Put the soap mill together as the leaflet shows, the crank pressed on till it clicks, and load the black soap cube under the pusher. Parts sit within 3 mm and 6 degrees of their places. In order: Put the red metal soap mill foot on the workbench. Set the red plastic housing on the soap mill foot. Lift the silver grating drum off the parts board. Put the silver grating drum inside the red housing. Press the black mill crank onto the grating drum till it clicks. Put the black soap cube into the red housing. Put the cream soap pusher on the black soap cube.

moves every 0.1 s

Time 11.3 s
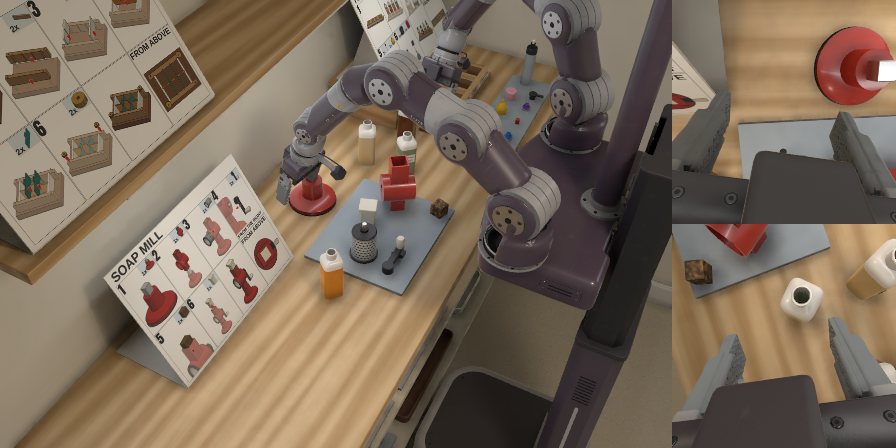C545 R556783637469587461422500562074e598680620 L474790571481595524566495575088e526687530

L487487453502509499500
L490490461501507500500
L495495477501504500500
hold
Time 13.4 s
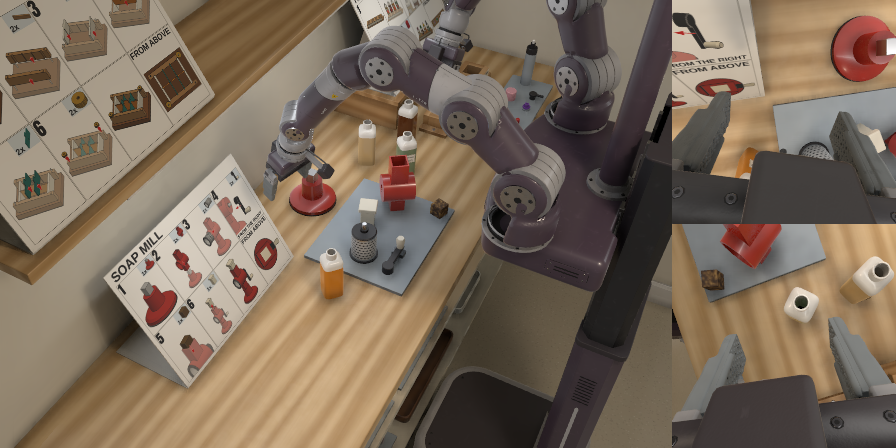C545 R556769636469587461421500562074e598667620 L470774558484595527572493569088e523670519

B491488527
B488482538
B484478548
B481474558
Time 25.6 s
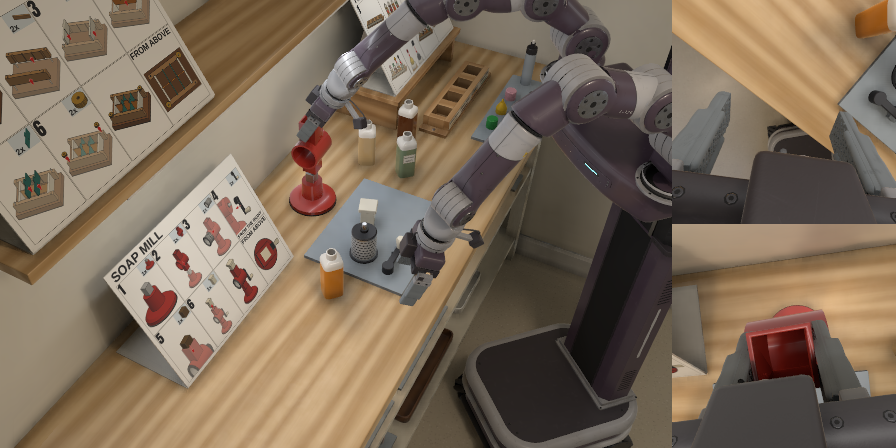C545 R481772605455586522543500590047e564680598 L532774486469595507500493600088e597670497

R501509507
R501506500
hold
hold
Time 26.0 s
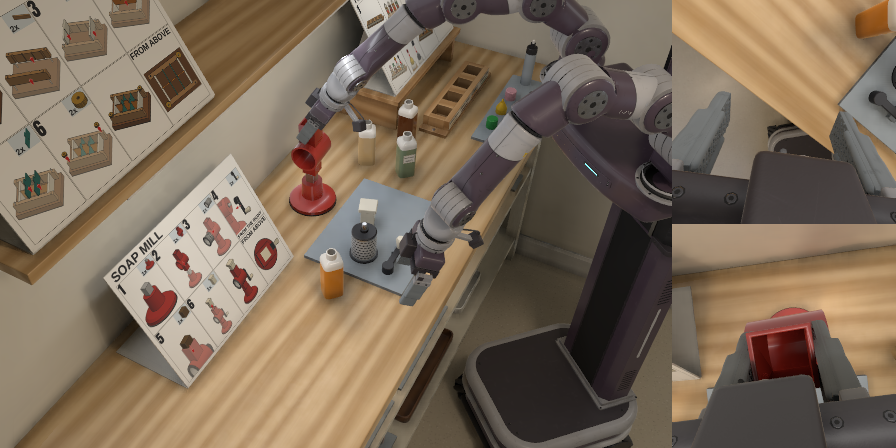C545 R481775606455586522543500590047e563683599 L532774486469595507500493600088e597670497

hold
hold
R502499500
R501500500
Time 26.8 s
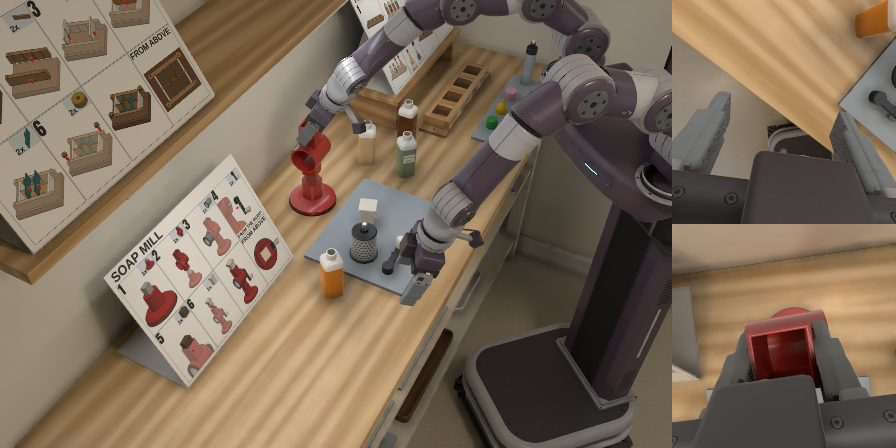C545 R481776606454586522543500590047e562684599 L532774486469595507500493600088e597670497

R502505500
R502507500
R501499500500500500500
hold
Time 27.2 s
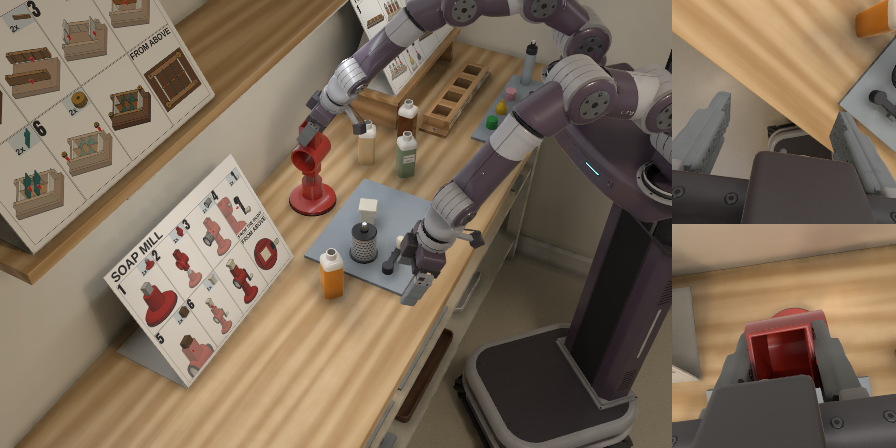C545 R481776606454586522543500590047e562684599 L532774486469595507500493600088e596670497

hold
hold
hold
hold
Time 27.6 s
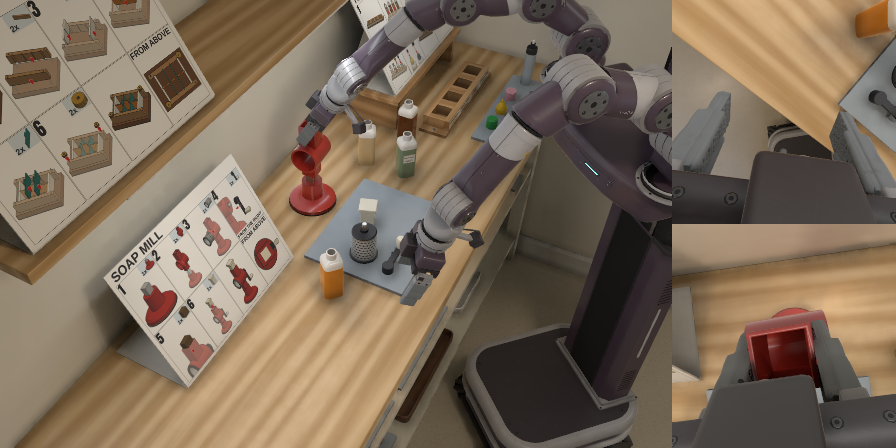C545 R481776606454586522543500590047e563684599 L532774486469595507500493600088e597670497

R502500500
hold
R502501500500499500500
R502502500
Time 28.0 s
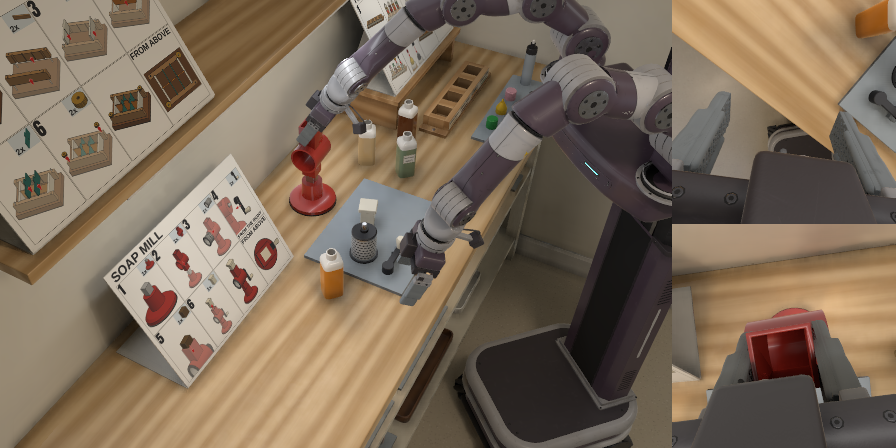C545 R481776606454586522543500590047e563684599 L532774486469595507500493600088e596670497

hold
hold
R501503500
R501503501
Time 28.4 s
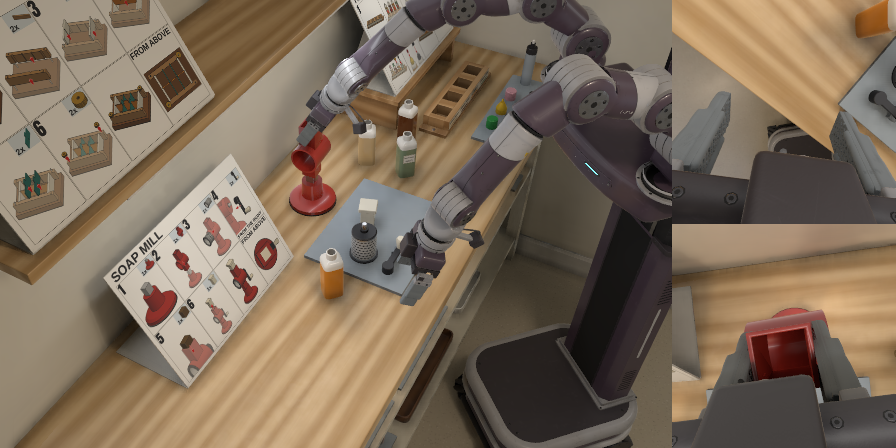C545 R481776606454586522543500590047e563684599 L532774486469595507500493600088e596670497

hold
R503502501
hold
R502502500
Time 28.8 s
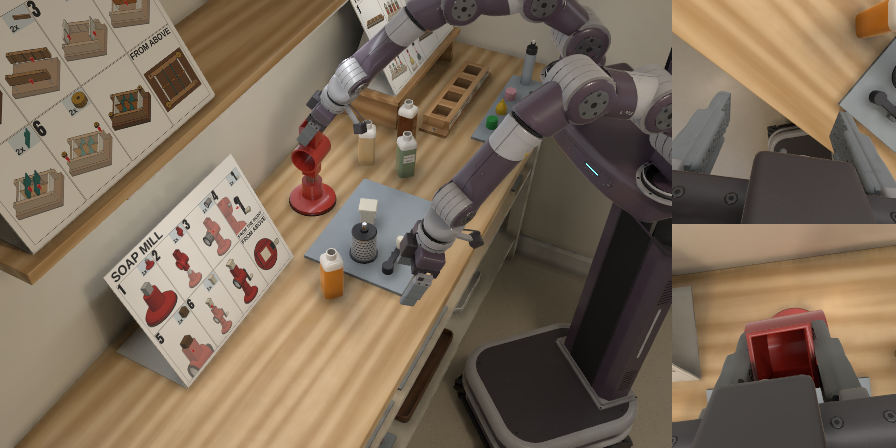C545 R481776606453586521543501590047e563684599 L532774486469595507500493600088e596670497

R501503499
hold
R501502500
hold
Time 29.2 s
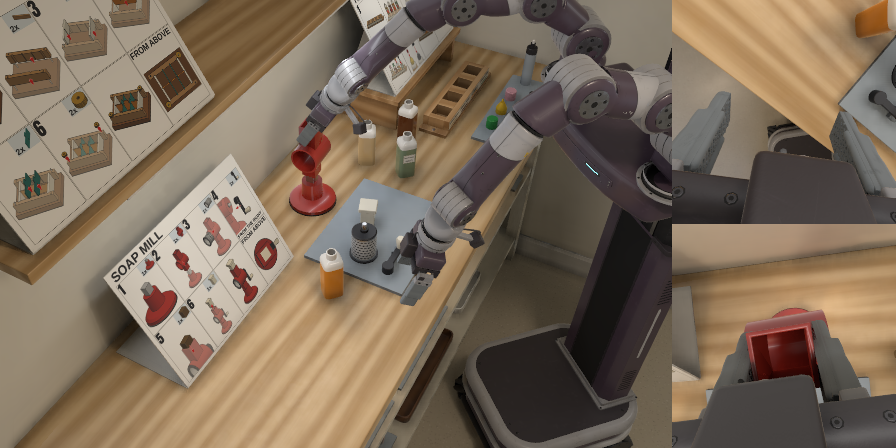C545 R481776606454586522543500590047e563684599 L532774486469595507500493600088e596670497

R500502501
R500502501
R500502502500500500500
R501502502
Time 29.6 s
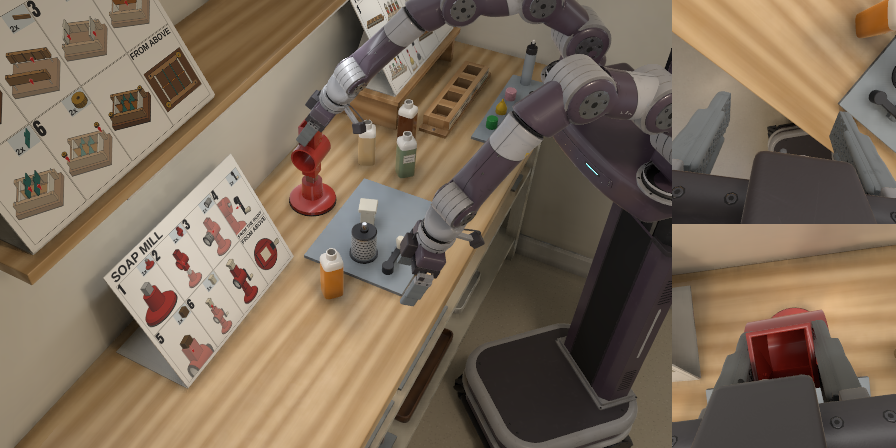C545 R481776606454586521543500590047e562684599 L532774486469595507500493600088e596670497

R502502503
hold
hold
R503502503
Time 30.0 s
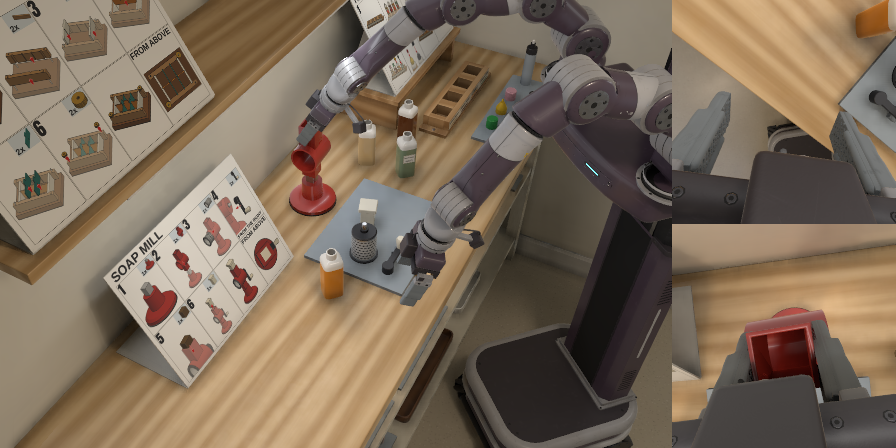C545 R481776606454586521543501590047e562684600 L532774486469595507500493600088e596670497

R504502502
R504502501
hold
R503503500
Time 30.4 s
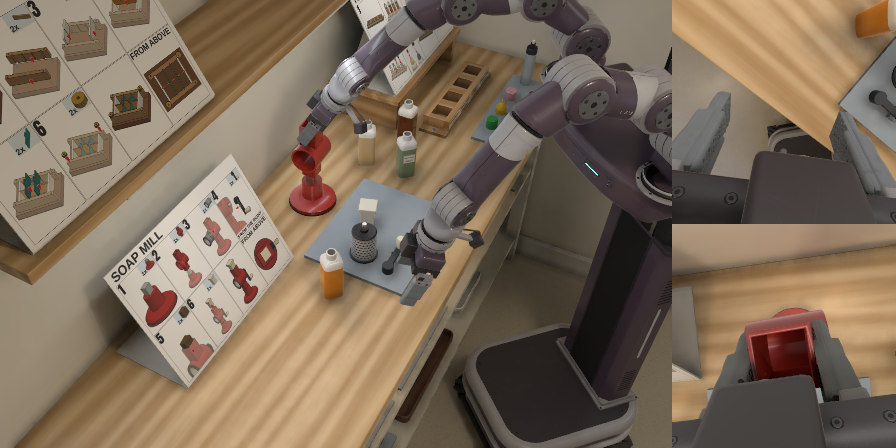C545 R481776606453586521543501590047e563684599 L532774486469595507500493600088e596670497

R504503499
R503503499
R503502499
R502503498
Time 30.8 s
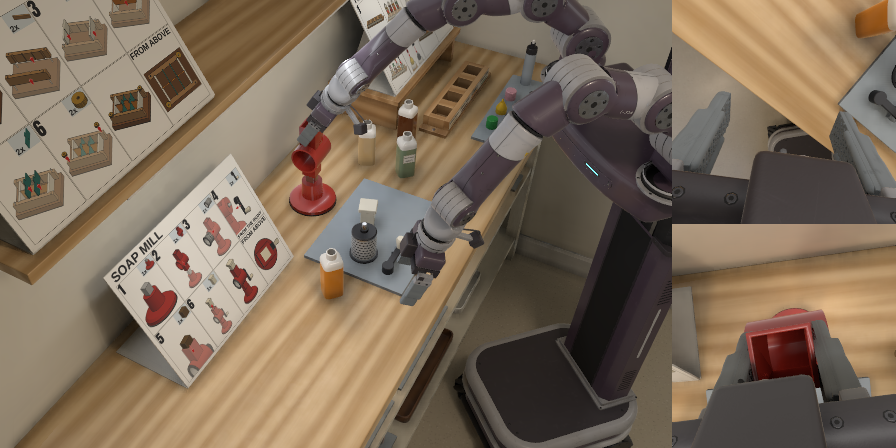C545 R481776606453586522543500590047e563684599 L532774486469595507500493600088e596670497

hold
R501503499
R501502499
R500502499
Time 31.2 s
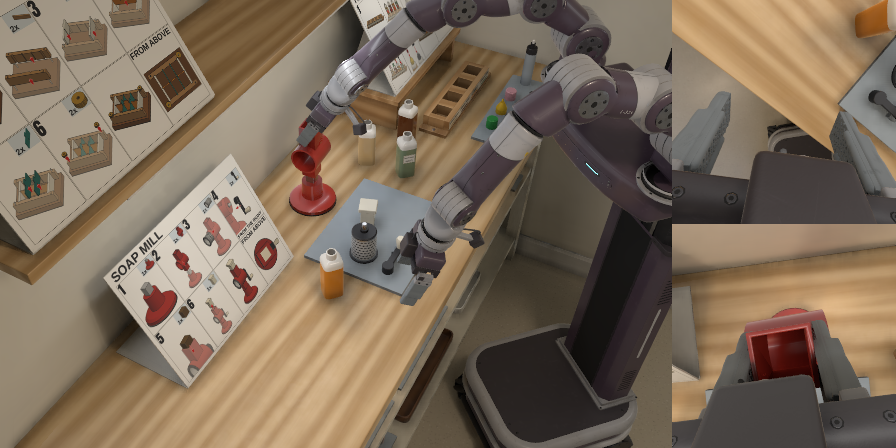C545 R481776605454586523543499590047e563684599 L532774486469595507500493600088e596670497

R500503500
R499503500
R499502501
hold
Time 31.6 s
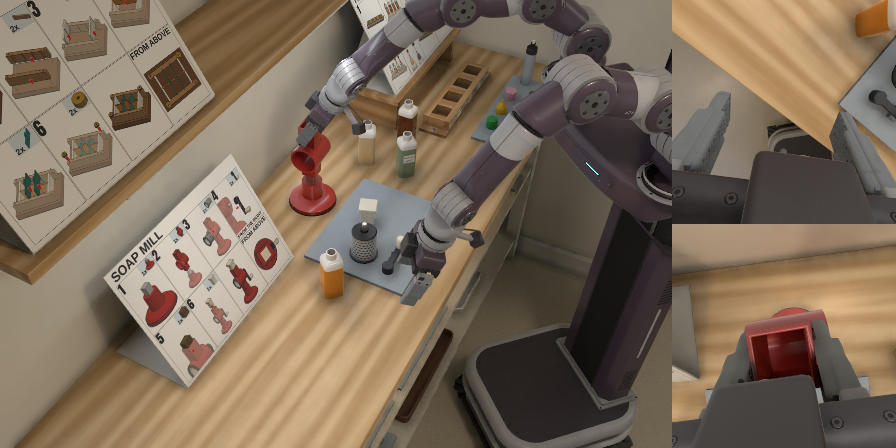C545 R481776605455586522543499590047e562685599 L532774486469595507500493600088e596670497

R500502502
R499502503
R499502503
R500502503
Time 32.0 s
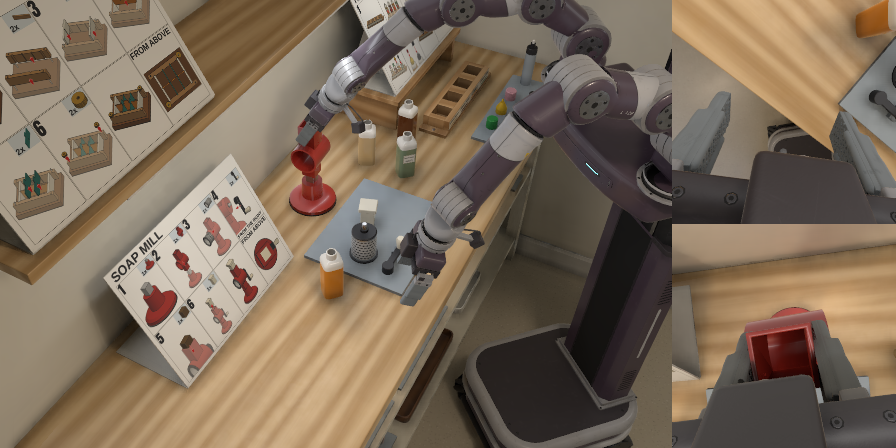C545 R480776606455587521543500590047e562684599 L532774486469595507500493600088e596670497

R500502504
R500502504
R501502504
R502502504
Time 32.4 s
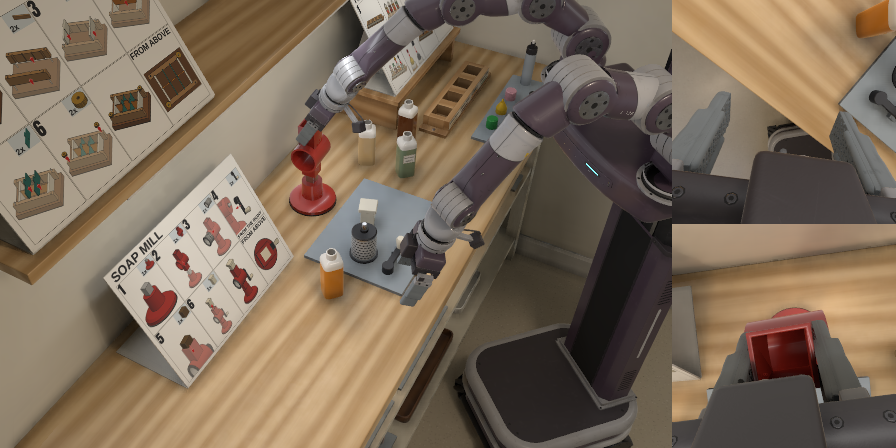C545 R481776606454586521543501590047e562684600 L532774486469595507500493600088e596670497

R502502504
R503502504
hold
R504502503
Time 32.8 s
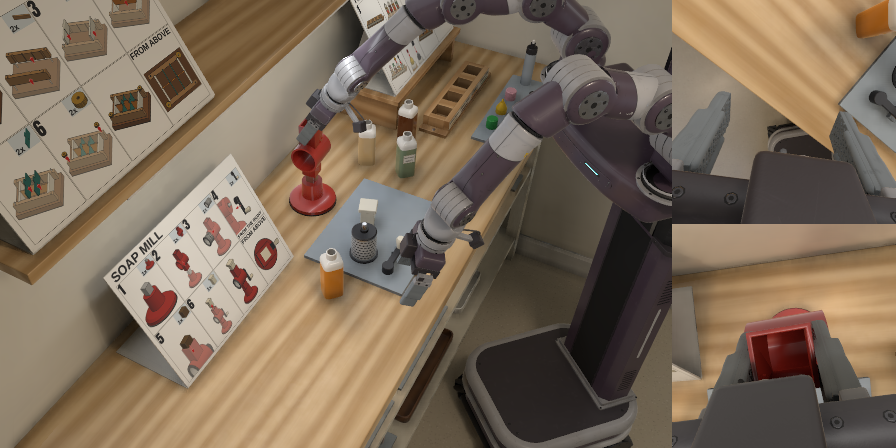C545 R481776606454586520543502590047e563684600 L532774486469595507500493600088e596670497

R505502502
R505502501
R505503501
R506503501
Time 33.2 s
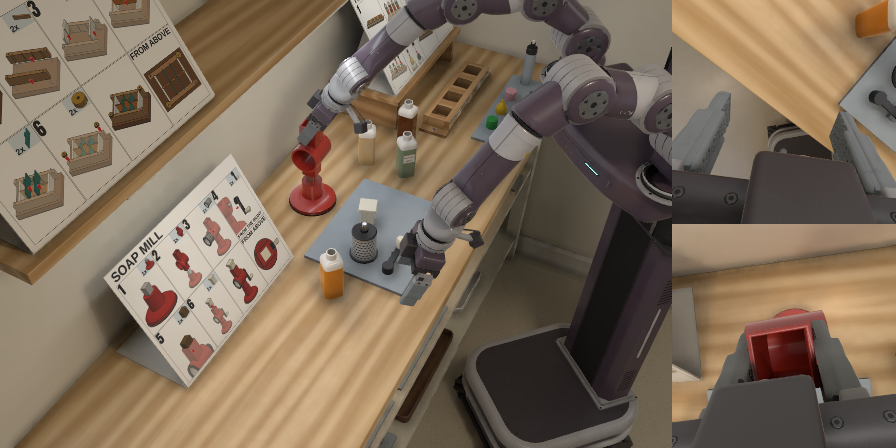C545 R481776606452585521543502590047e563683600 L532774486469595507500493600088e596670497

R506503500
R505503498
hold
R504503498
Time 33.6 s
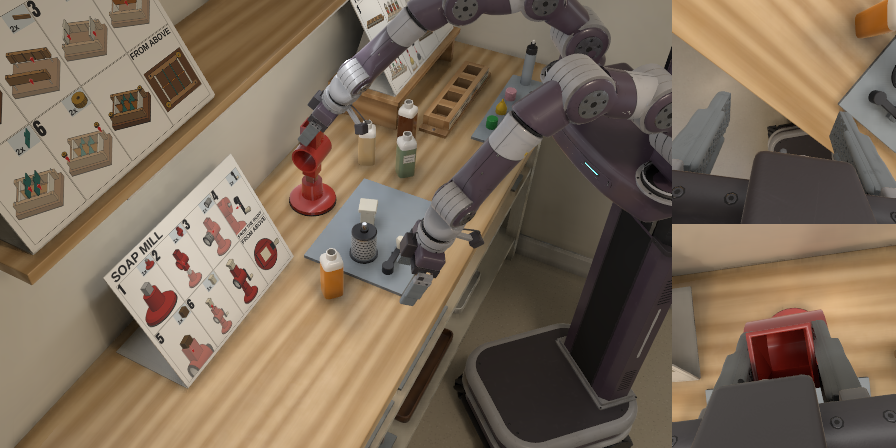C545 R482776606453585522543501590047e563683599 L532774486469595507500493600088e596670497

R504503498
R503503497
R502503497
R501503498
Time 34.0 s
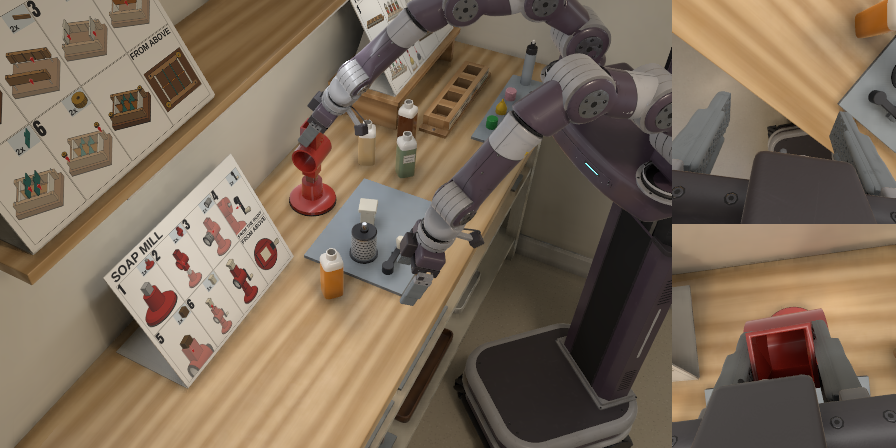C545 R482776605453585523543499590047e563684598 L532774486469595507500493600088e596670497

hold
R502502499
R503502499499501500500
R503503500
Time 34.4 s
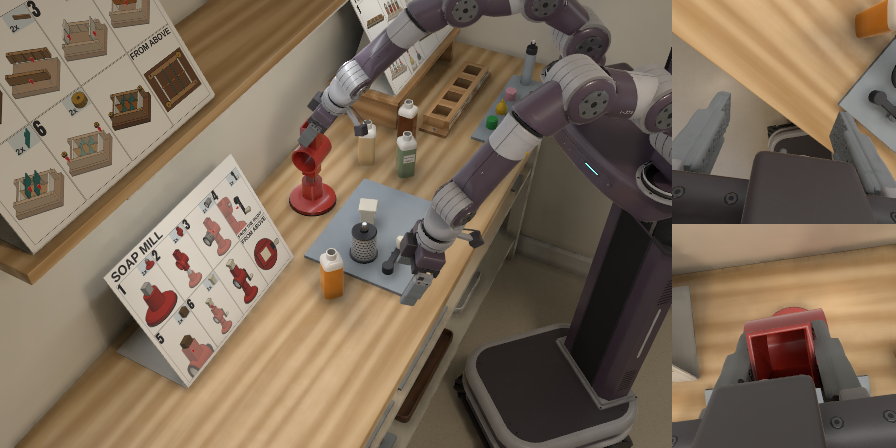C545 R482776605453585524544499590047e563684598 L532774486469595507500493600088e596670497

R502502500498501499500
R502502500498501499500
hold
R502503500
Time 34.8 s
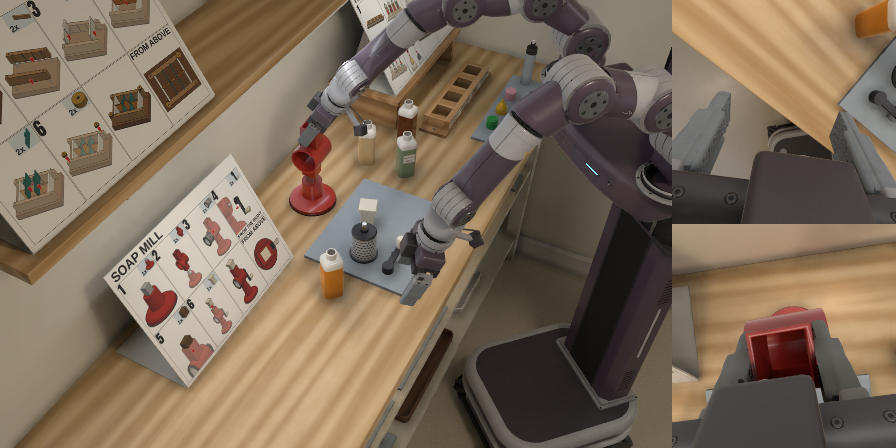C545 R482776605454586523544499590047e563684598 L532774486469595507500493600088e596670497

hold
R502502500499501499500
hold
R502502501500500500500
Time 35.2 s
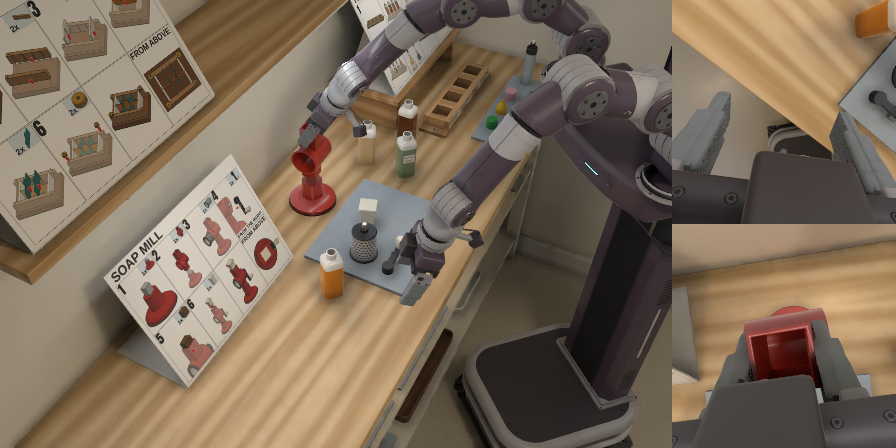C545 R481777605455586524545499589047e563685598 L532774486469595507500493600088e596670497

R503501501501500500500
hold
R502500500501500500500
R502501501500500500500
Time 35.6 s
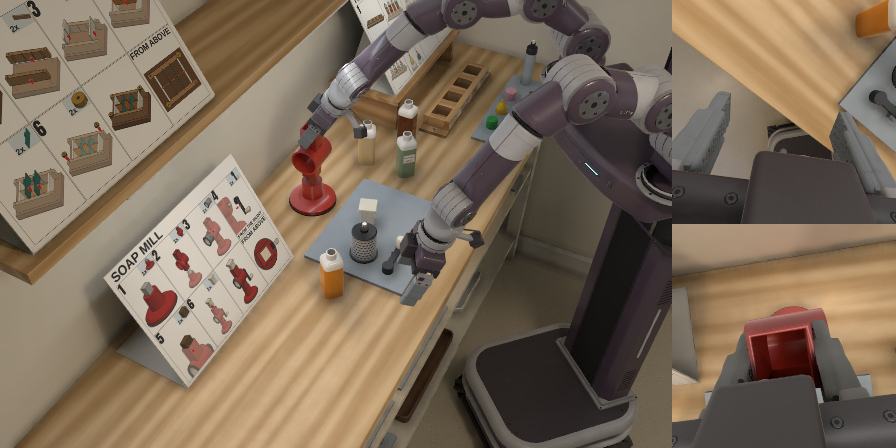C545 R482778605454585524545499589047e563685598 L532774486469595507500493600088e597670497

R502502501
R501503500499500501500
R501503500
R501502500499500500500
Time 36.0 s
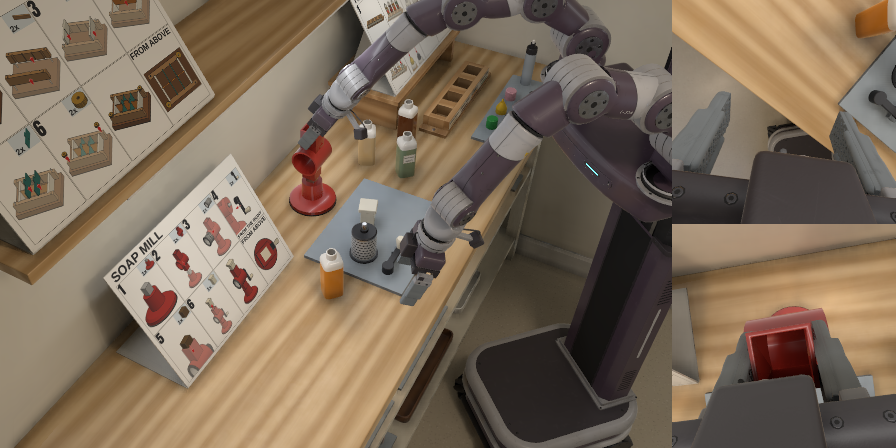C545 R482779605454585523546500589047e563686598 L532774486469595507500493600088e596670497

R501501500
R501502499
R501502499
R501502499499501500500
